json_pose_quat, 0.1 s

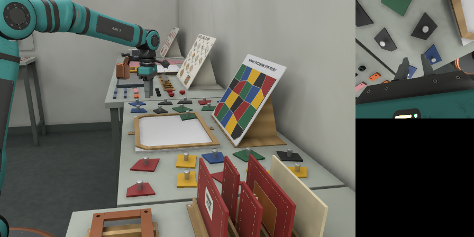R 403 645 63, 0 0 -100, -7 -100 0, 32. Camera 744 -624 383, -16 94 -31, 99 17 -1
{"arm": {"position": [0.403, 0.645, 0.063], "rotation": [0.000, 0.999, -0.034, -0.001], "gripper": 0.032}}

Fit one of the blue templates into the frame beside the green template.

{"arm": {"position": [0.351, 0.682, 0.062], "rotation": [0.000, 1.000, -0.007, -0.003]}}
